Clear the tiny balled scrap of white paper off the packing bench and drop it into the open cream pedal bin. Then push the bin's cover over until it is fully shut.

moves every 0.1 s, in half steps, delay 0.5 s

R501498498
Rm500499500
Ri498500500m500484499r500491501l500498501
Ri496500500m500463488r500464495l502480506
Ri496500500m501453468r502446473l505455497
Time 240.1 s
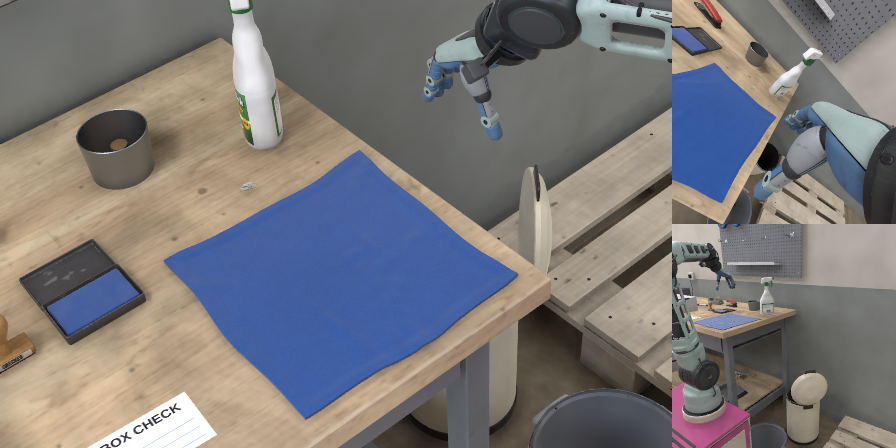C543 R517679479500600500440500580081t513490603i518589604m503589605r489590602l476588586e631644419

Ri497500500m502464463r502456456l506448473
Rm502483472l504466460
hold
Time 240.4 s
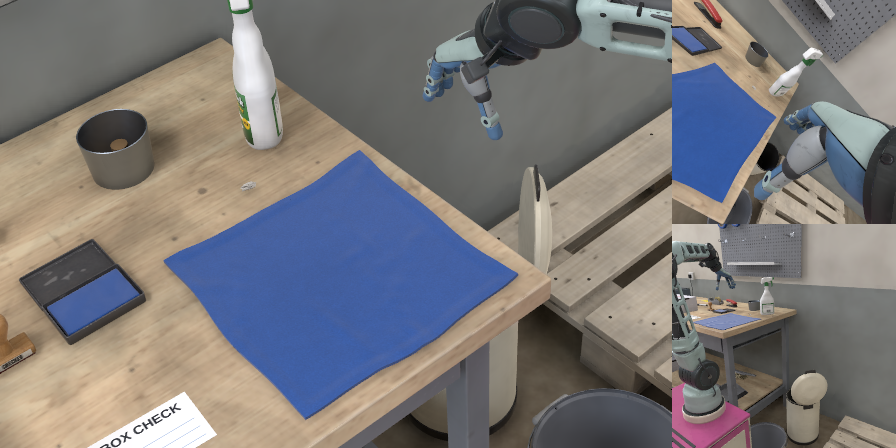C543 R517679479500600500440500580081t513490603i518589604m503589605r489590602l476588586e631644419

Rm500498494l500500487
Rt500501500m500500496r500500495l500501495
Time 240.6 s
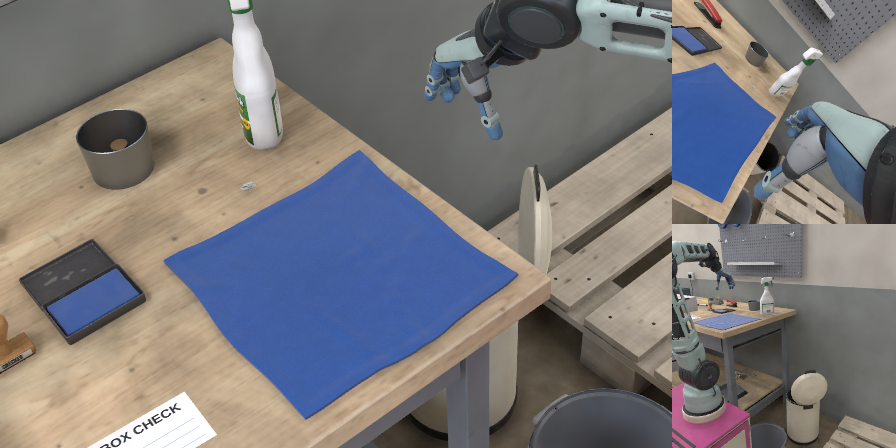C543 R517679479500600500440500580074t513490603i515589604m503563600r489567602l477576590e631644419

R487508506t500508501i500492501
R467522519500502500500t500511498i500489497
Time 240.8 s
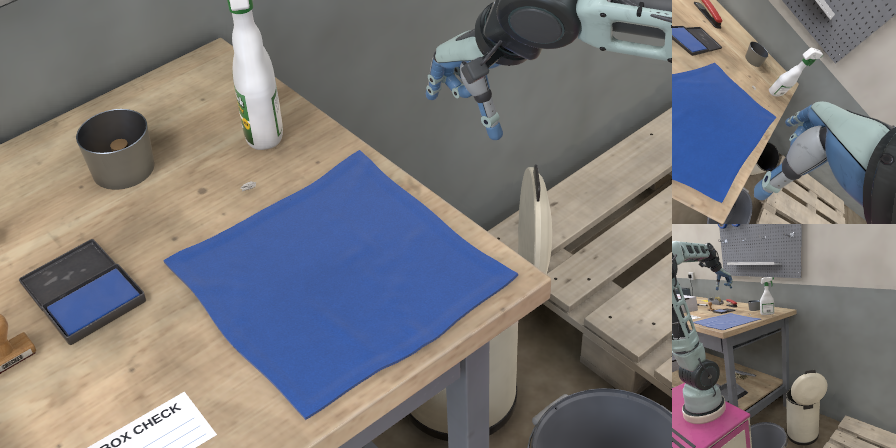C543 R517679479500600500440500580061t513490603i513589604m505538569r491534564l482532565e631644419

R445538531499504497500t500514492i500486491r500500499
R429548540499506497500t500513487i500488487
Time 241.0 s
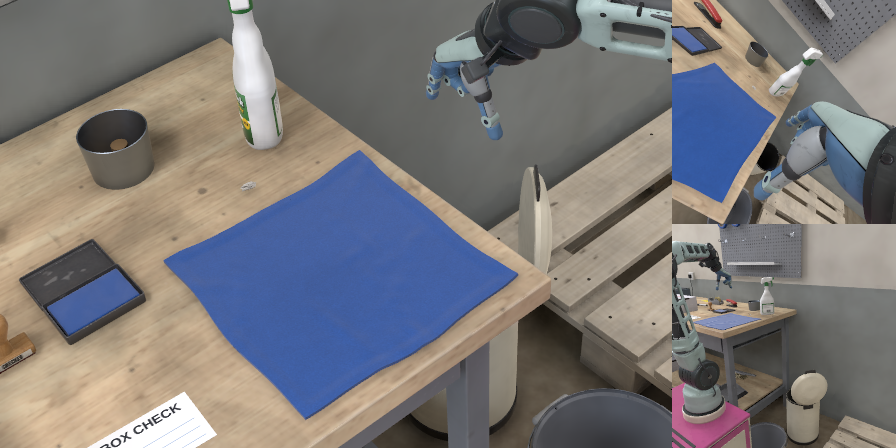C543 R517679479500600500440500580061t513489603i513589604m505537566r491533560l482532553e631644419

R424554544498506499500t500510489i500490490
R422556545500506500500t500511493i500490495
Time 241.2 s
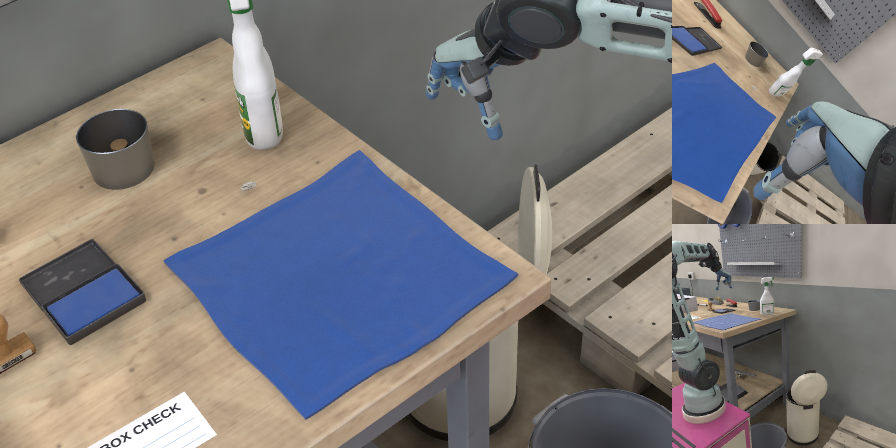C543 R517679479500600500440500580060t513490603i513589604m505536563r491533557l482533551e631644419

R424554541500506500500t501510497i501490498
R426552541500506500500t501506499i501495500
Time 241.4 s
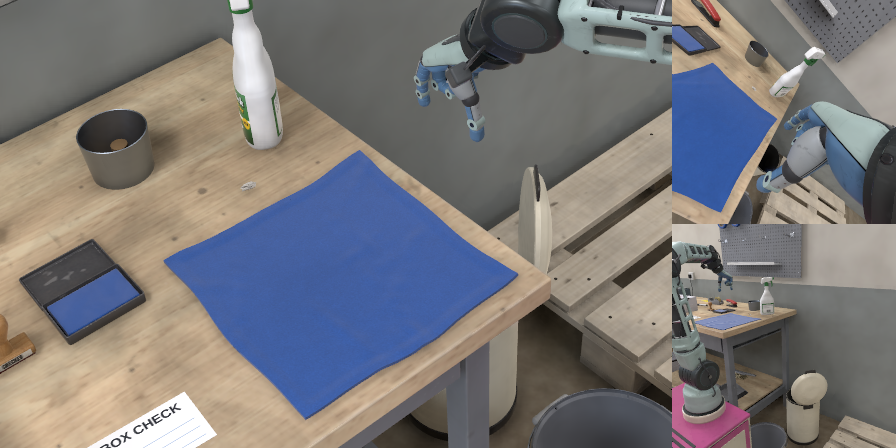C543 R510683483501600500441501581043t513501602i513576602m505537562r491533555l482533550e624642425

R425554543500506500500i501495500
R423556543500506500500i500498500
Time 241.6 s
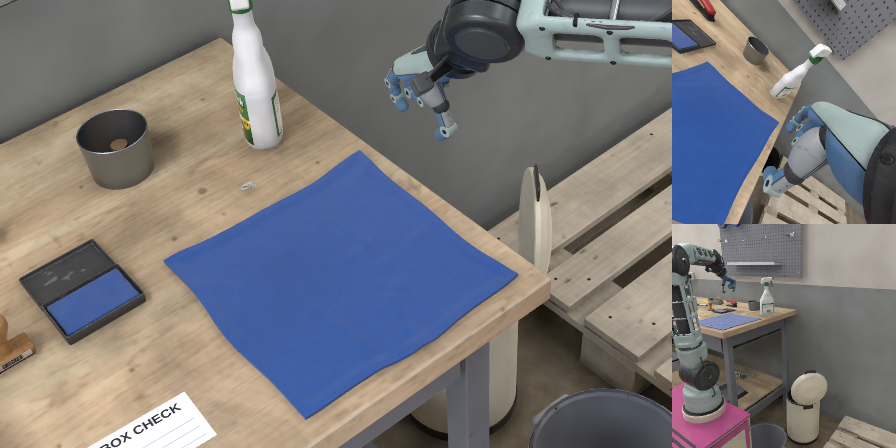C543 R502690488502600499443502582032t513509593i513569593m505537562r491533555l482533550e617641434

R426556541500506500500
R428558542502508501500t500502500
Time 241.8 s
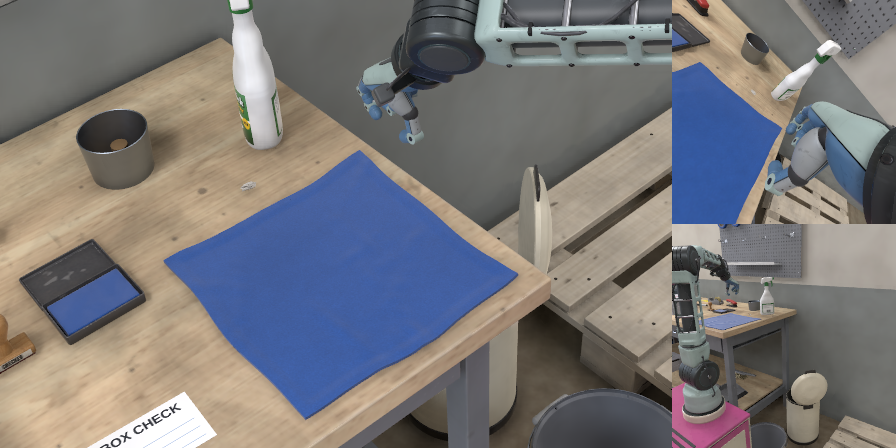C543 R495694492502600499444502583025t513513591i513565592m505537562r491533555l482533550e613641439

R428558546501508503500i501497499
R428556549501506503500t500506498i501493497m500500498r500501498l501500499
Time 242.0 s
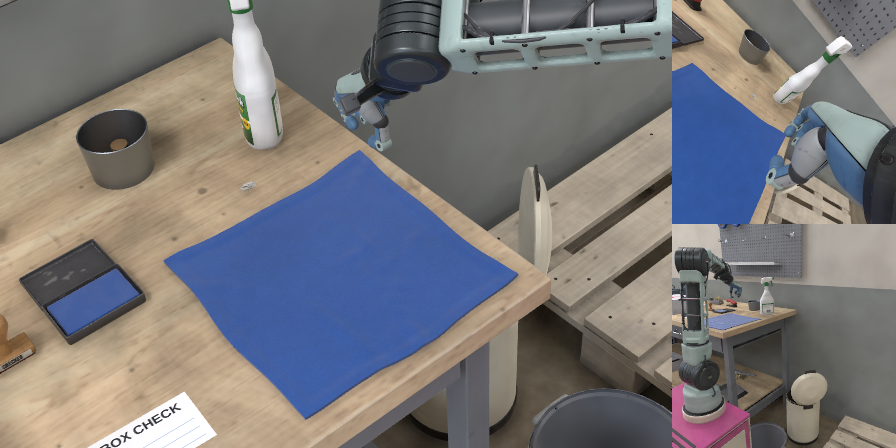C543 R487700497502600499446502584019t514517591i514561592m505537562r491533555l482533550e605642448

R431552549502506501500t500502499i500498499m500500499r500501500l501500500
R435548546502506501500t500501500i499502501m500500501
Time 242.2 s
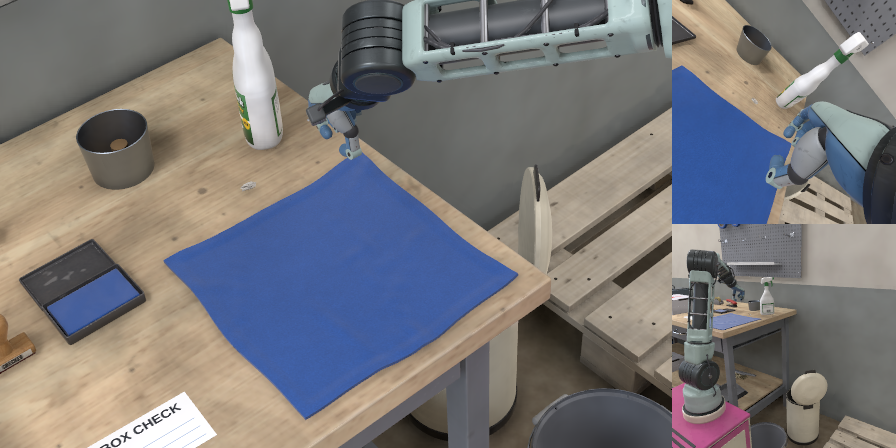C543 R479707502503600498448503586018t514517591i514559592m505537562r491533555l482533550e597645457

R446540539501504503500m500500501r500500501
R460530529502504504500t500499501
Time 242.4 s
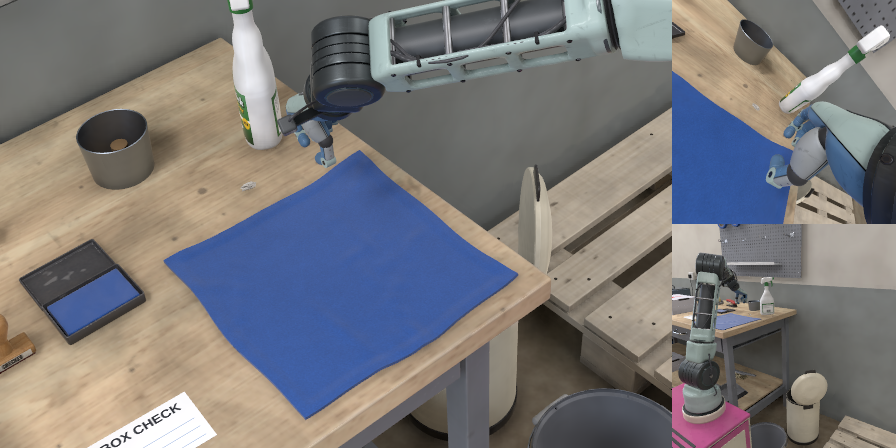C543 R470713507503600498451503587017t514518591i514559591m505537562r491533555l482533550e588648464

R477516518
hold
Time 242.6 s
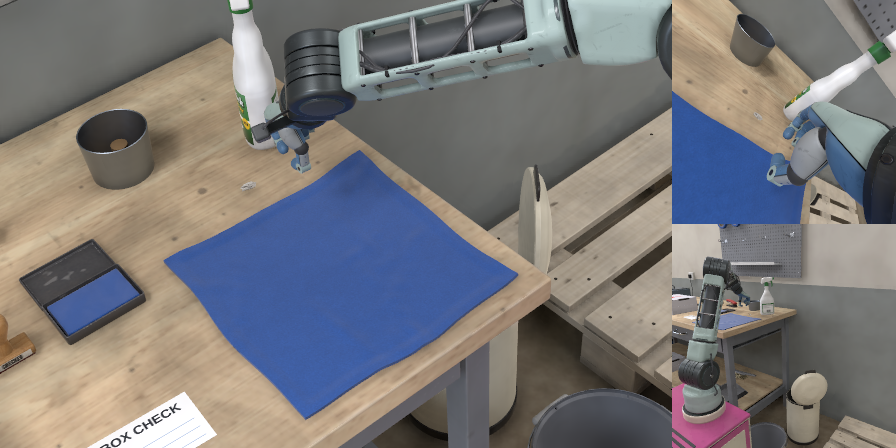C543 R463720513502600498453502588012t514521590i515555590m505537561r491534555l482533549e580652471

hold
R503496499500500500500
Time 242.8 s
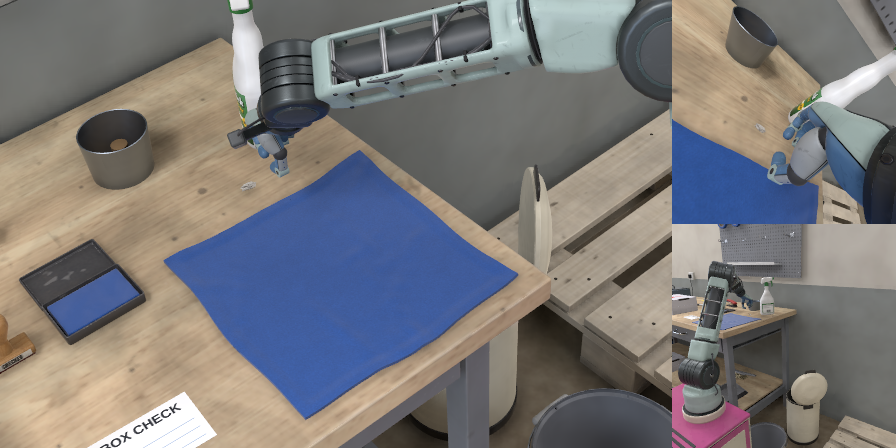C543 R455725518502600499455502589013t514521590i514557591m505537562r491534555l482533550e571657476

hold
R498502499
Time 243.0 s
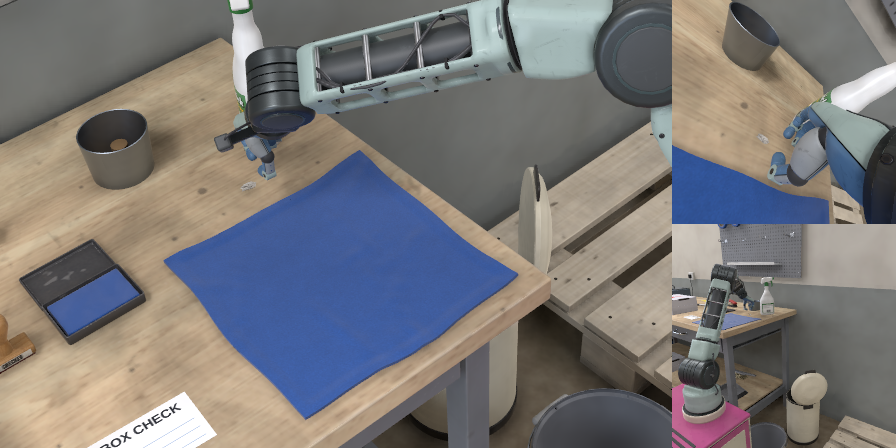C543 R452728521501600499456501590014t514521590i514558591m505537562r491534555l482533550e567661478

R490518501
R485532505
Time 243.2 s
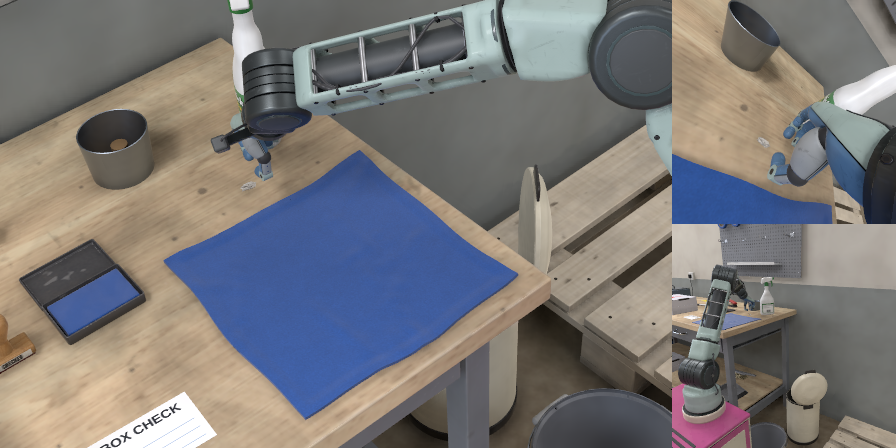C543 R451729521501600500456501590014t514521591i514558591m505537562r492534555l482533550e565662479

R487536506e482518517
R492534505
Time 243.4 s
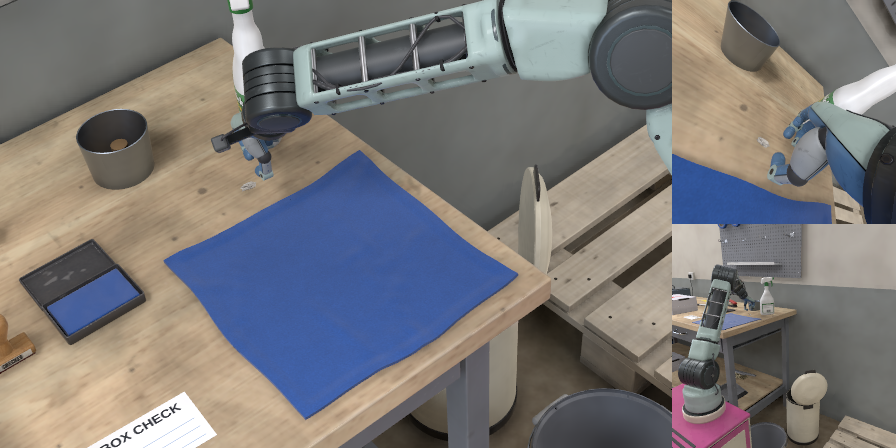C543 R451728522501600499456501590014t514521591i514558591m505537562r491534555l482533550e565662479

R496528502
R499516497
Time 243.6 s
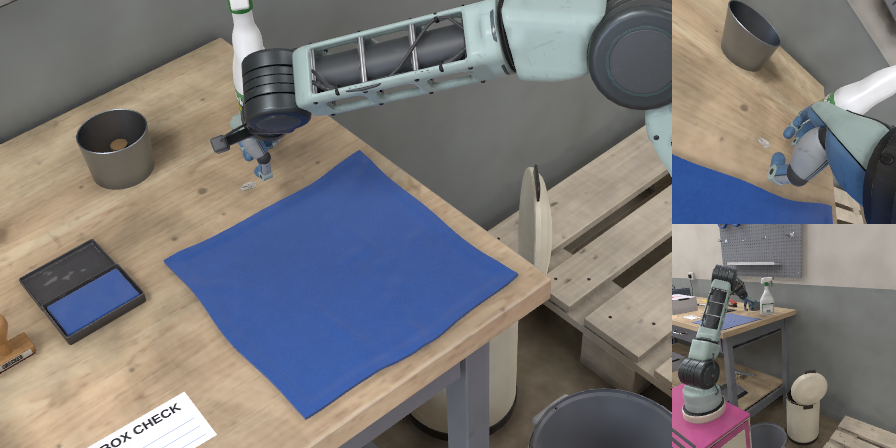C543 R450730522501600499456501590014t514521591i514558591m505537562r492534555l482533550e564662479

R503508499
R503502499
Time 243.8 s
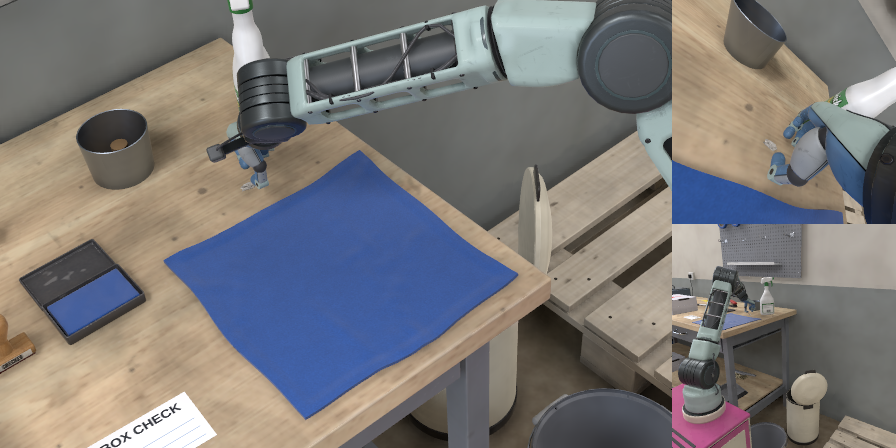C543 R448735522501600499456501590014t514521591i514558591m505537562r492534555l482533550e562664481

Ri500501501
hold
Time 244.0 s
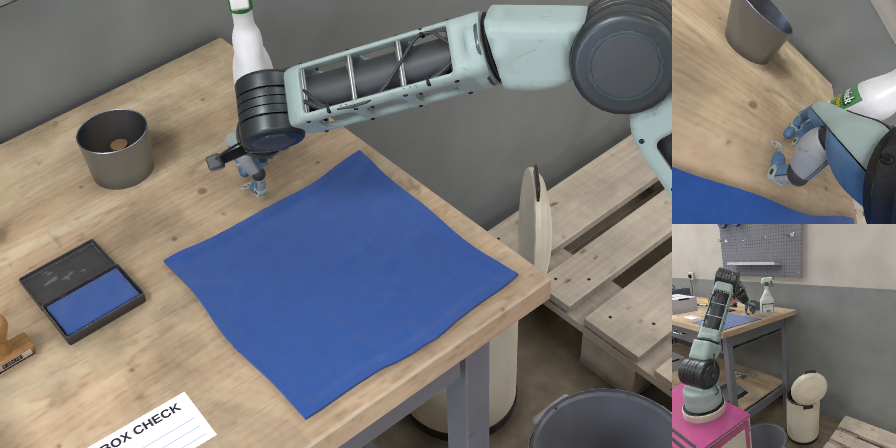C543 R448738523501600499456501590014t514521591i514558591m505537562r491534555l482533550e561665482

Rt500505500i500496501
hold
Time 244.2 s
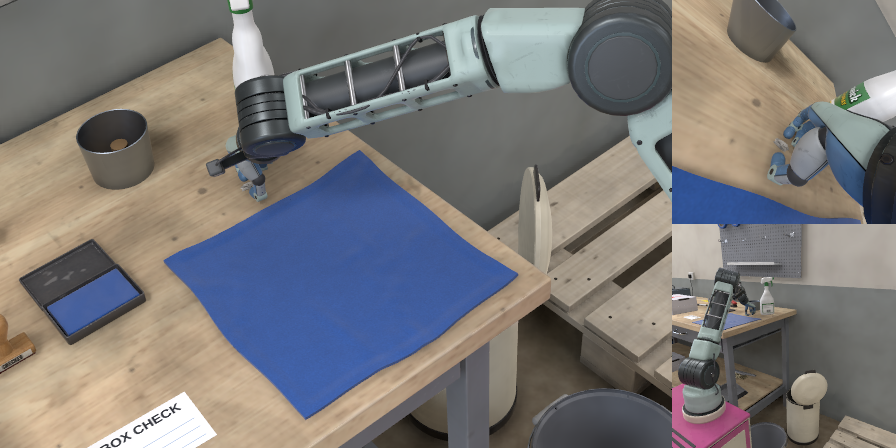C543 R448739523501600500456501590014t514521591i514558591m505537562r492534555l482533550e561666482

hold
Ri501496501
Rt500502500i500496501
Ri500496501
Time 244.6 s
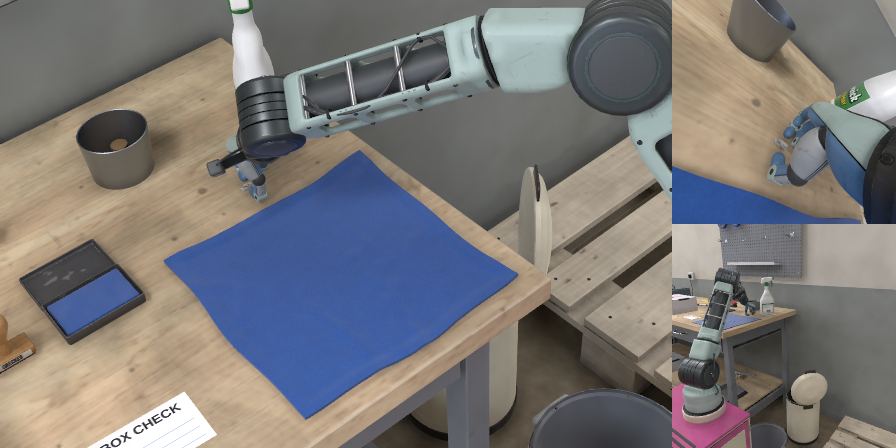C543 R448739523501600500456501590014t514520590i514558591m505537562r492534555l482533550e561666482

Rt500502500i500496501
Rt500503500i500495501
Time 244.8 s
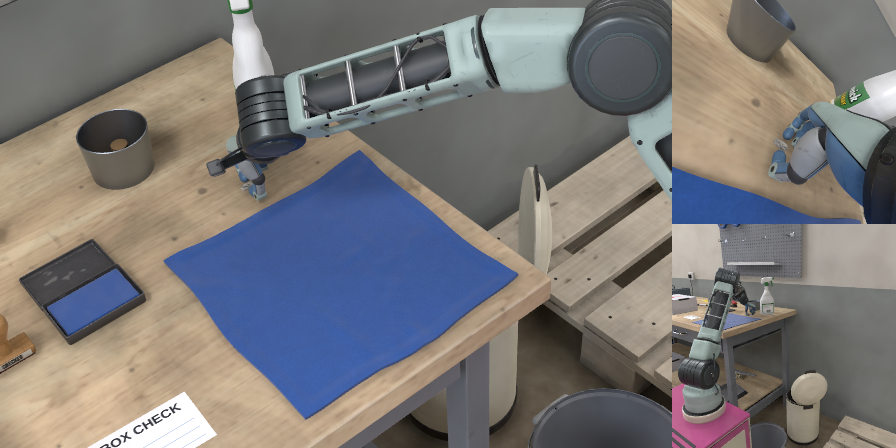C543 R448739523500600500456501590009t514524591i515555591m505537562r492534555l482533550e561665482

hold
R502500497t500503500i500495500
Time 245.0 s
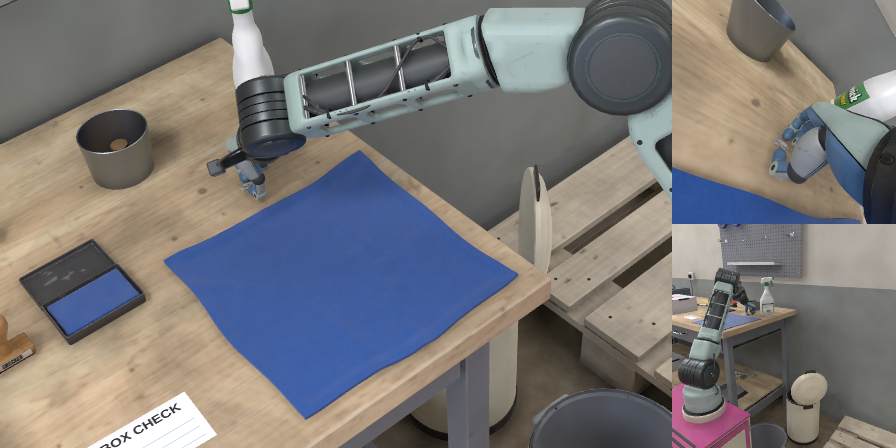C543 R448739523500600500456501590007t514525591i515553591m505537562r492534555l482533550e561666482

Rt500500499i500499499
Rt501503498i501497498m500500498r500500498l500500499
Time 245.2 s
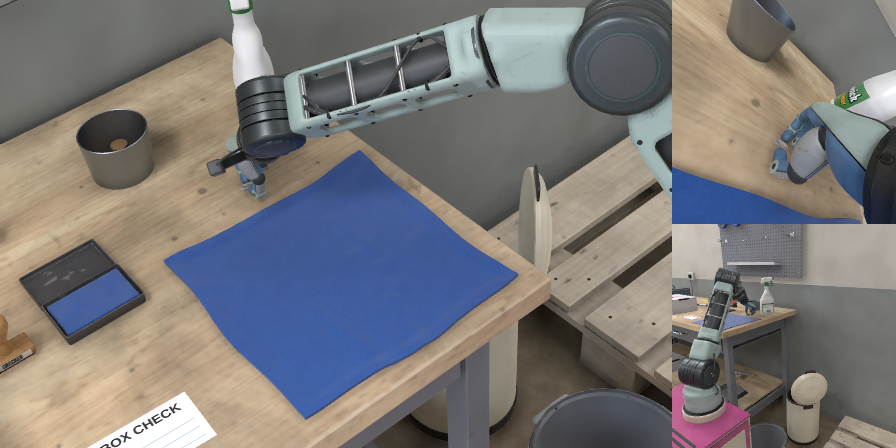C543 R448739523500600500456501590004t514527591i515550591m505537562r491534555l482533550e561665482

Rm500500497l500500498
Rt501505498i501496499r500500497
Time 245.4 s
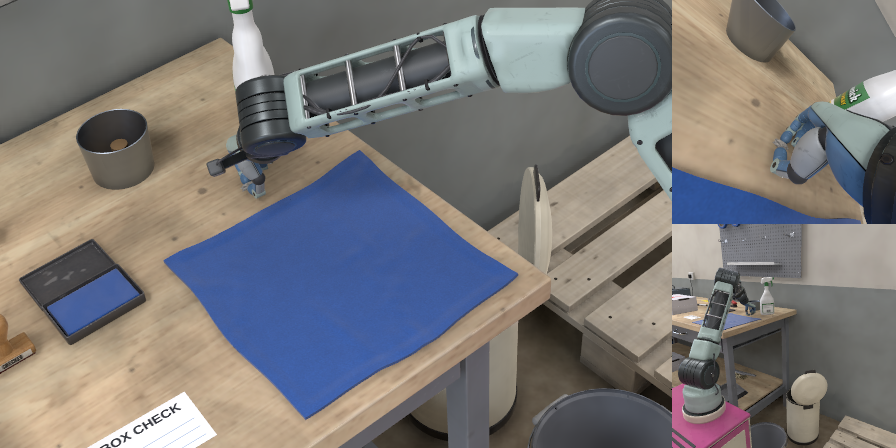C543 R448739523500600500456501590002t514528591i515548592m505537562r492534555l482533550e561665482

Rm500500497l500500498
Rm500500497r500500498l500500498
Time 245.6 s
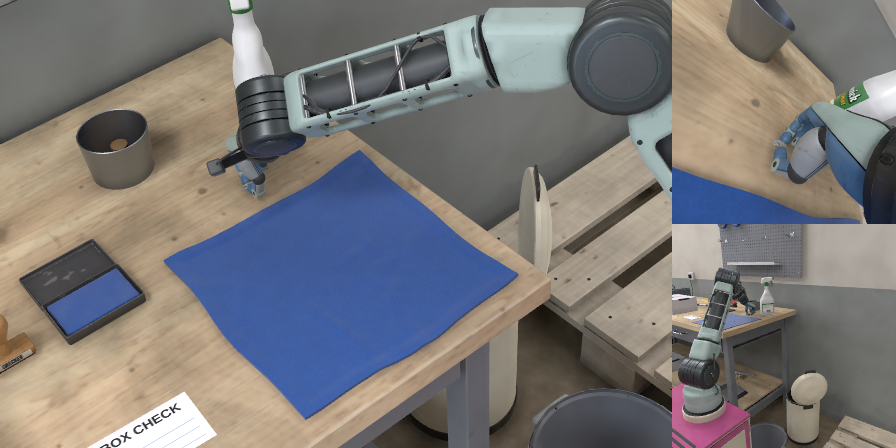C543 R448739523500600500456501590001t514528591i515547592m505537562r491534555l482533550e561665482

Ri500496498r500500498
hold
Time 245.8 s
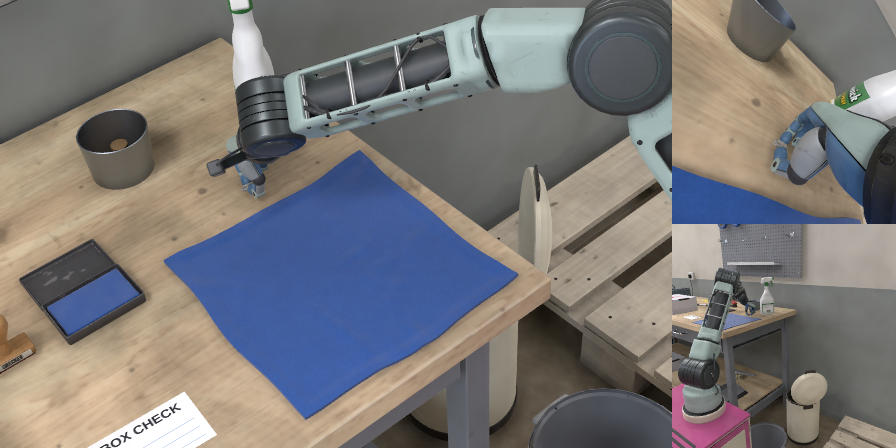C543 R448739523501600500456501590001t514528590i516547591m505537561r492534555l482533549e561665482

R501496498t500503499m500500498r500500498l500501498
R503490499
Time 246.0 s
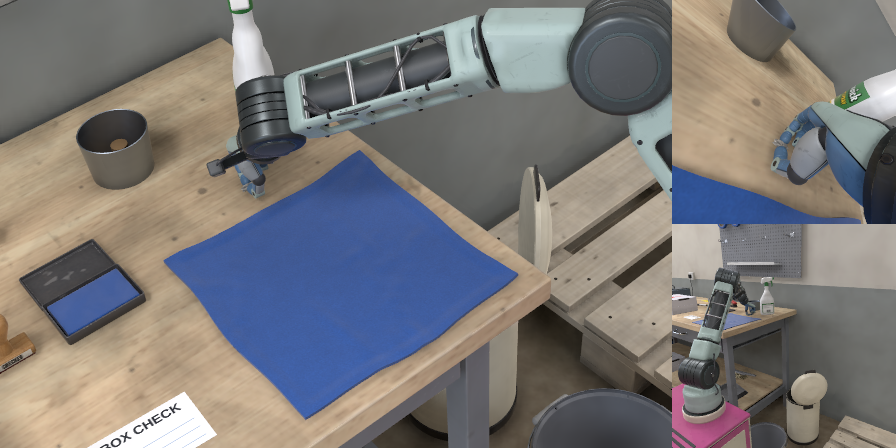C543 R448739523501600500456501590000t515529590i516547591m505537559r492534553l482533548e561665482

R504482498
R513470494m500501499r500501499l500501499
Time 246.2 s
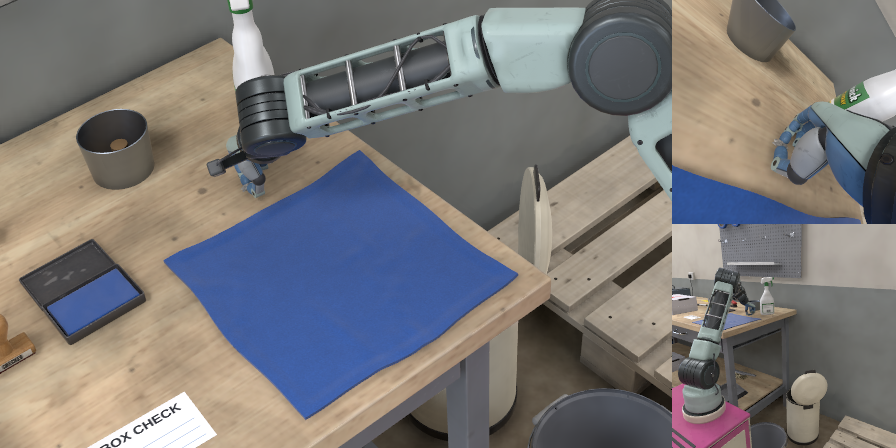C543 R448739523501600500456501590000t515529590i516547592m505537557r492534552l482533546e561665482

R521458490
R526448488
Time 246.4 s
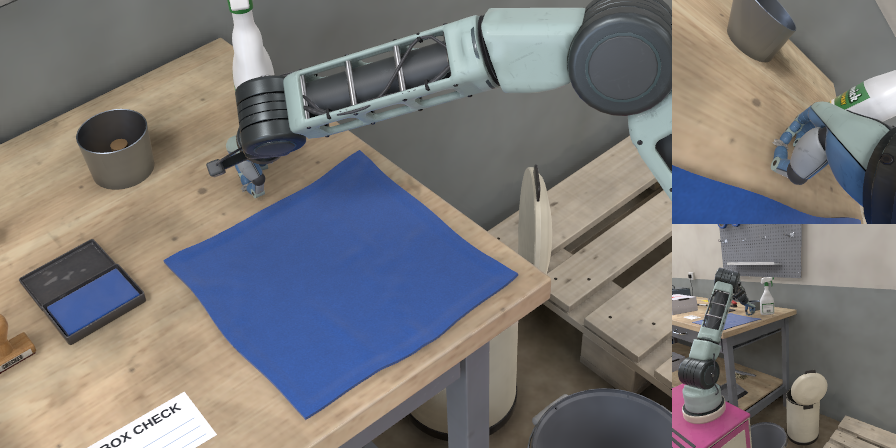C543 R448739523501600499456501590000t515529590i515547591m505537556r492534551l482534546e561665482

R526452486
R518468490r500501499
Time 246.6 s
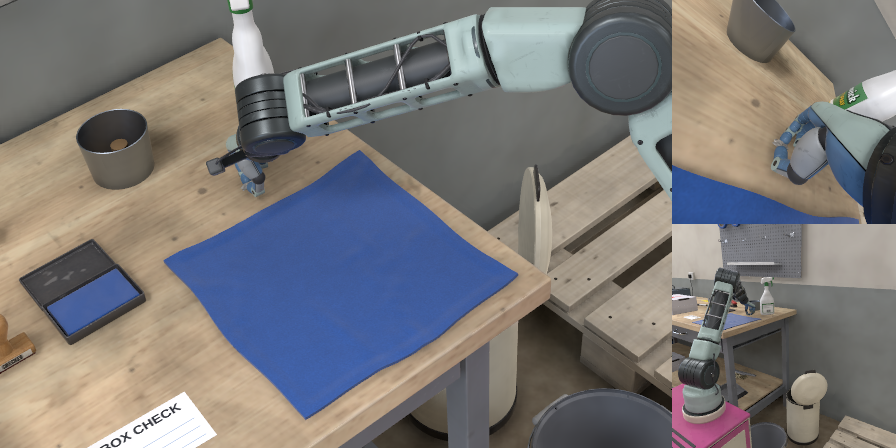C543 R448737523501600499456501590000t514529590i515547592m505537555r492534550l482534545e561665482

R507488497
hold
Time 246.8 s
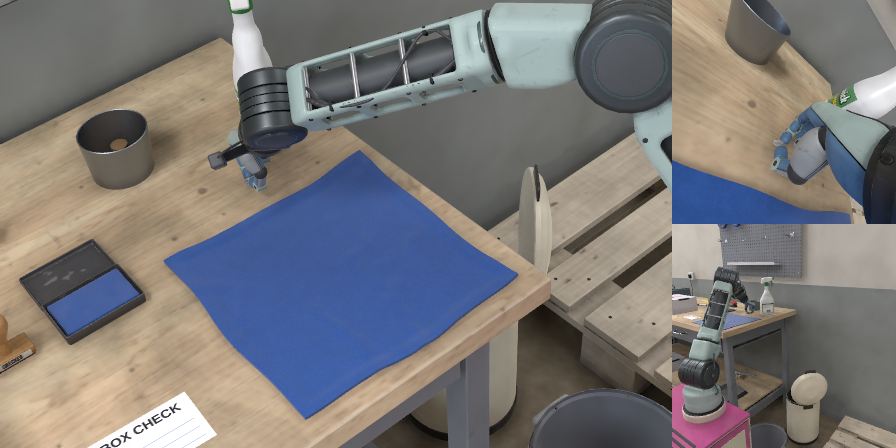C543 R449734522501600499456501590000t514529590i515547592m505537555r492534549l482535544e562664481

hold
hold
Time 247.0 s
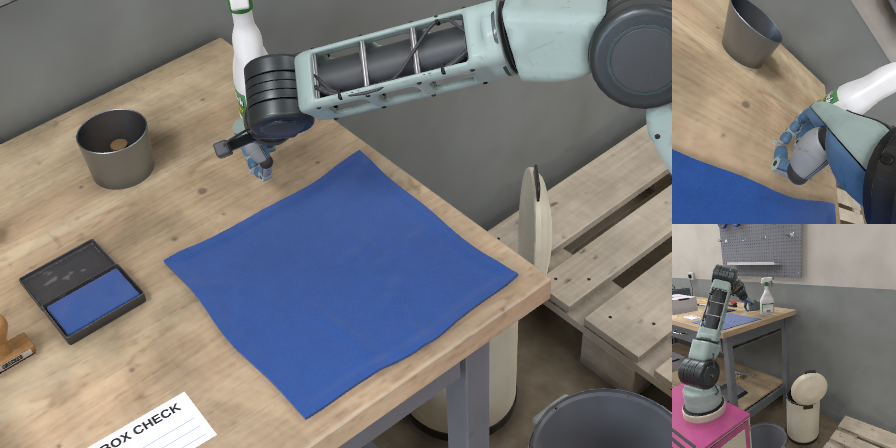C543 R452729521501600499456501590001t514529590i515547592m506538555r492535549l482535544e566662479

hold
R503496499
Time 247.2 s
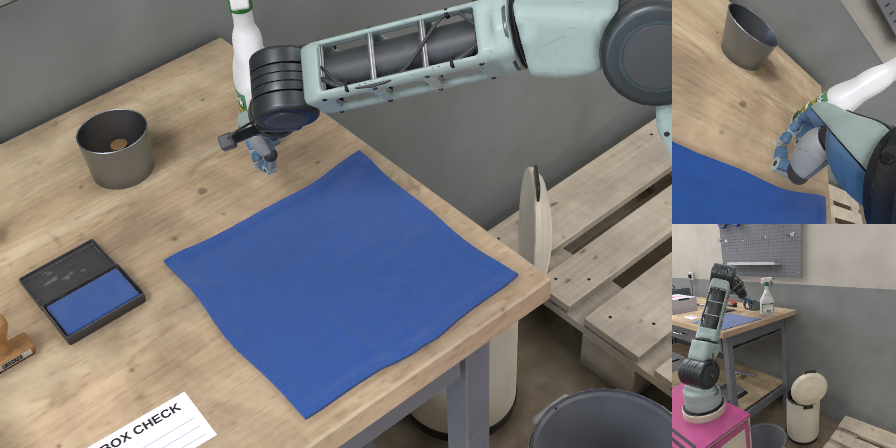C543 R454727520501600500456501590001t514529590i515547592m506538554r492535549l482535544e568660478

R504494498
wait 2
R506498499
R529496502497500501500
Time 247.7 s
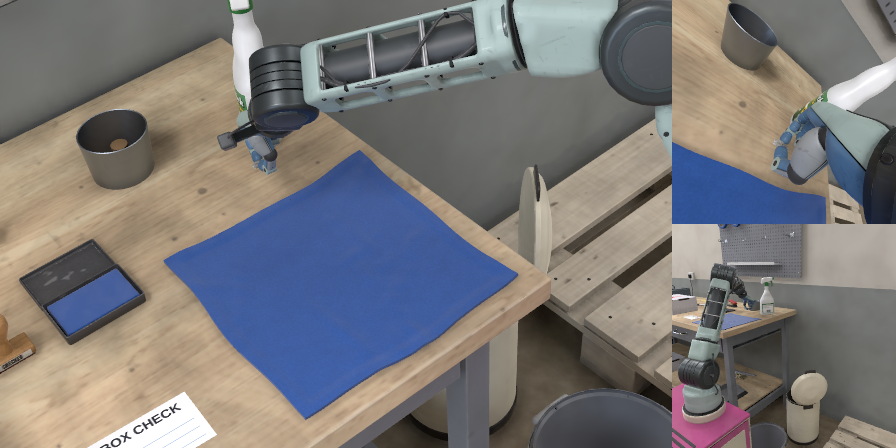C543 R453727520501600499456501590001t514529590i515547592m506538554r492536548l482535544e568660478

R558492506496502500500
R583488515496502500500
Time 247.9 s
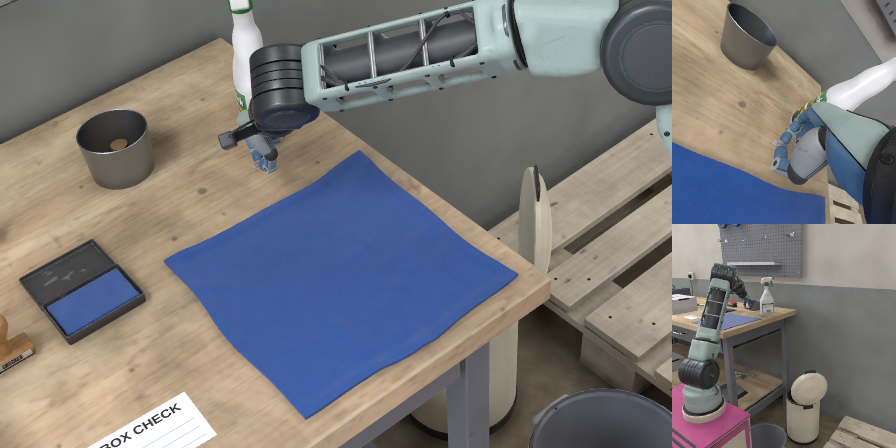C543 R454726520501600499456501590001t514529590i515547592m506538554r492536548l482535544e568660478

R596488524494502498500
R598492536494504498500
